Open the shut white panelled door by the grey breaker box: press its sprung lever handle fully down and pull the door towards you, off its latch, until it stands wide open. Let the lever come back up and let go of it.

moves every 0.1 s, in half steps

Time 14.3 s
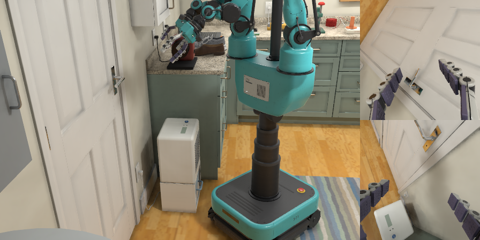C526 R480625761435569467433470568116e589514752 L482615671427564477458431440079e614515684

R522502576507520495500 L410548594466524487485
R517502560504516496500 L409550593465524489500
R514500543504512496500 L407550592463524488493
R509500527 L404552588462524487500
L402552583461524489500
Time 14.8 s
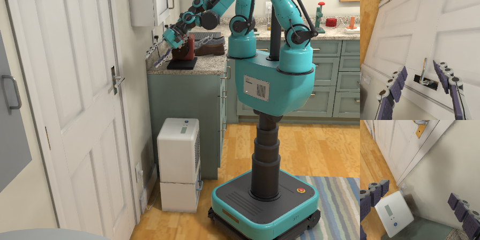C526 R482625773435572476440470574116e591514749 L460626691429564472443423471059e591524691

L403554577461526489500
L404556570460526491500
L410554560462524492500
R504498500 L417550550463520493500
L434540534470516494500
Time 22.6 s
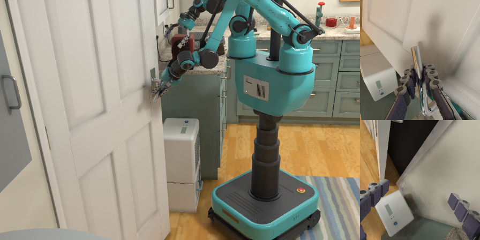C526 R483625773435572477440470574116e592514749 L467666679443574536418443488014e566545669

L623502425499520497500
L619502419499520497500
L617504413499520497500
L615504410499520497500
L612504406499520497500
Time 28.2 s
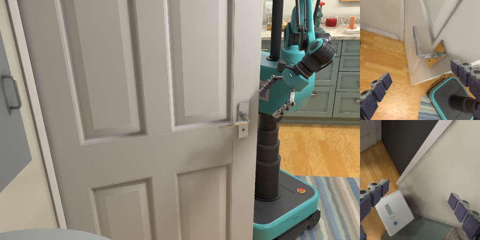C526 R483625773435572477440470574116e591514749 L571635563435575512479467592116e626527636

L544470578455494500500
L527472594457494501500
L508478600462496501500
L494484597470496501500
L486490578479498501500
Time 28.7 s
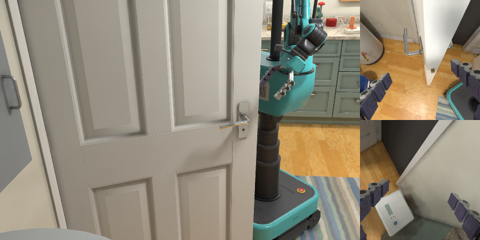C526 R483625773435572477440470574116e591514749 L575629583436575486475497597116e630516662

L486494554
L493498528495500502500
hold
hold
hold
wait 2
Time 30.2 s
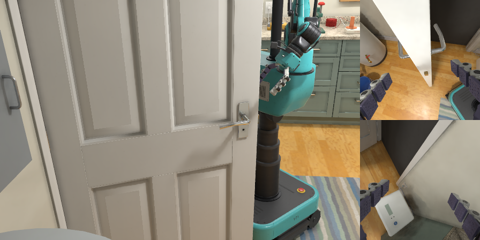C526 R483625773435572477440470574116e591514749 L573629588435574483475500597116e630514670

L465502489496500512500
L450502484496500516500
L436500477495500520500
L432498470495500522500
L447500462495500520500
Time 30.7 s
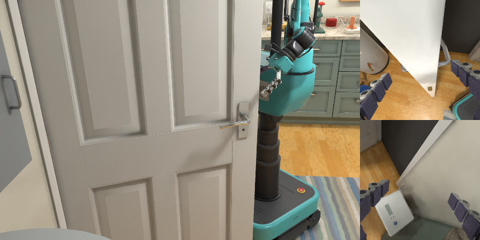C526 R483625773435572477440470574116e591514749 L562629585428567481475500597116e627516662

L471500454497500514500
L496500451498498508500
L514498446500496504500
L523500440499492502500
L531502430500490500500
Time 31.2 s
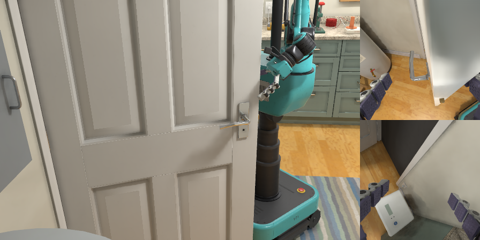C526 R483625773435572477440470574116e591514749 L560628575424562479474500596116e626519654

L537504409500486500500
L538506394500484500500
L540504381500484500500
L537504373500484500500
L534502369500482500500
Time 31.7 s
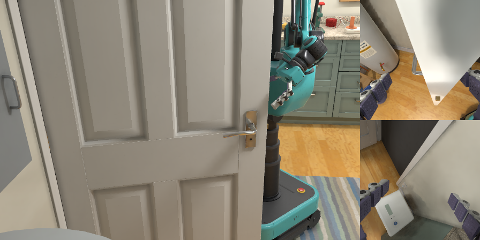C526 R483625773435572477440470574116e591514749 L566629554427562472464500593116e627523644

L530500369500482500500
L526498377497482501500
L523500384497482501500
L516502392498484499500
L514504397500484500500
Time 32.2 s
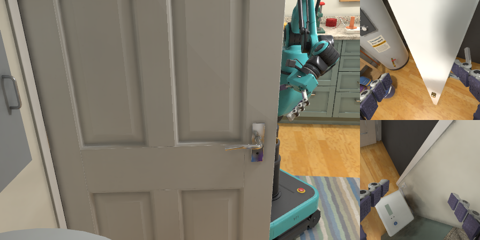C526 R483625773435572477440470574116e591514749 L571628532430562464454500589116e627529633

L508502403500486500500
L507502410500486500500
L505502420500488500500
L504502426497488501500
L500502433497490501500
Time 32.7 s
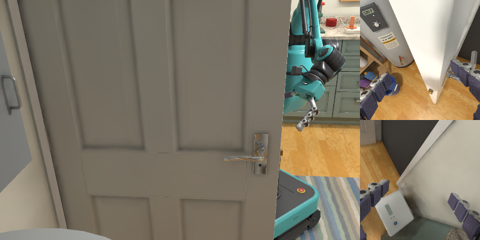C526 R483625773435572477440470574116e591514749 L572629512434562458446500584116e626535625

L499502439499490502500
L499502448500492500500
L500502455500492500500
L502502465
L503502472
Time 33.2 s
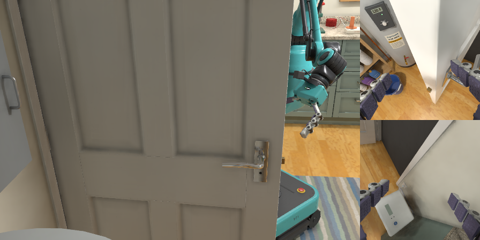C526 R483625773435572477440470574116e591514749 L571629501436562454441500581116e625540621

hold
hold
L504502497
hold
hold
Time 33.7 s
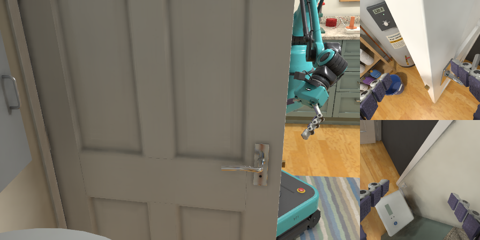C526 R483625773435572477440470574116e591514749 L571629499437562454441500581116e625540620

L508498506
L515494519
L528484539
L539474556
L552466575
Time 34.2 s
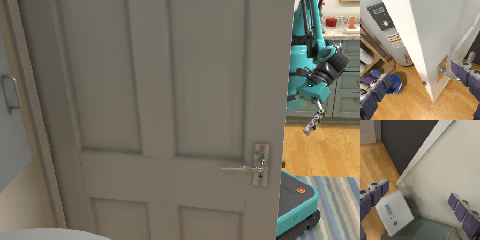C526 R483625773435572477440470574116e591514749 L574626504437562453441500581116e626536624

L558460590
L562458603
L564460608500500500500
L559464601
L553468587
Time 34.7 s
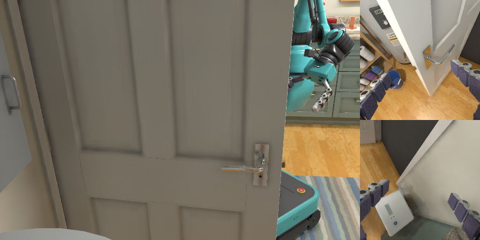C526 R483625773435572477440470574116e591514749 L586618524437562453440501580116e631524641

L541476565
L529486546
L517494524
hold
hold
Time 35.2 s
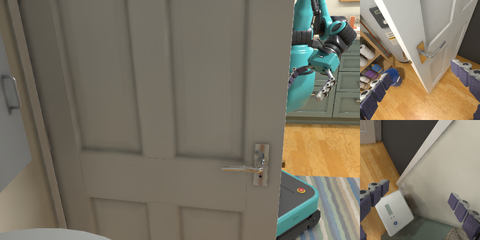C526 R483625773435572477440470574116e591514749 L591614533437562453441501580116e633520649

L504502500
hold
hold
hold
hold
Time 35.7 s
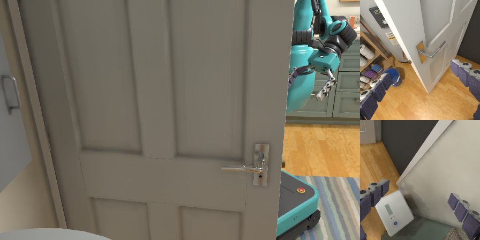C526 R483625773435572477440470574116e591514749 L591614533437562453441500581116e633520649

hold
hold
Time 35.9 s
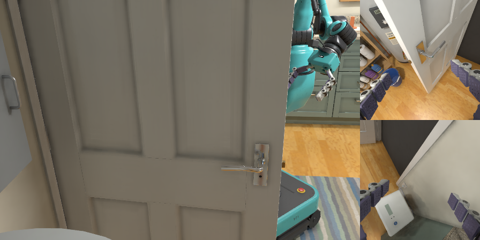C526 R483625773435572477440470574116e591514749 L591614533437562453441500581116e633520649

hold
hold
hold
hold
hold
hold
hold
hold
hold
L504502500
done
